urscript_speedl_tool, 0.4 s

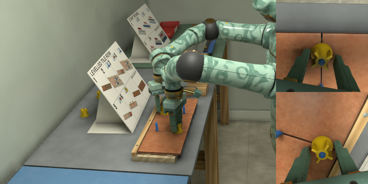R 36 740 1606, 0 100 0, -95 0 -31, 42. L 71 741 1437, 0 100 0, -46 0 -89, 42. Base. Camera 799, -4 38 92, 99 10 0

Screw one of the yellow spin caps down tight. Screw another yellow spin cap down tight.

speedl(in_tool([-0.001, 0.001, 0.001, 0.00, 0.00, -0.02]), a=5) # right
rq_move(219) # right
speedl(in_tool([0.000, -0.001, 0.000, 0.00, 0.00, 0.00]), a=5) # left
rq_move(220) # left
set_base([0.000, 0.000, 0.000])
